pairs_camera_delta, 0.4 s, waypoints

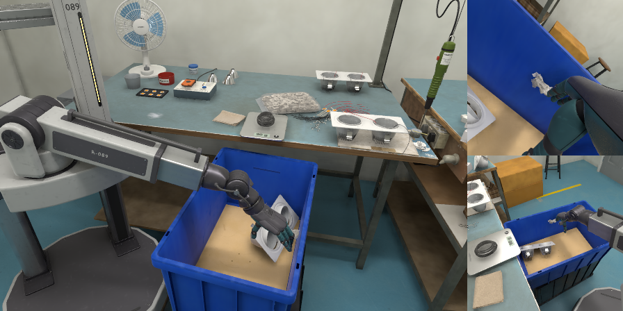R 121 261 1030, -1 85 53, 97 14 -21, 93, tips 15 -10 122, 21 103 119, 4 105 123, -13 105 119, -28 102 98. Camera 1387, 1 -84 -54

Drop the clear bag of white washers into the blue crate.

position x=+0 y=+0 z=+0 index index_x=+0 index_y=+0 index_z=+0 middle middle_x=+0 middle_y=+0 middle_z=+0 ring ring_x=+0 ring_y=+0 ring_z=+0 little little_x=+0 little_y=-1 little_z=+0
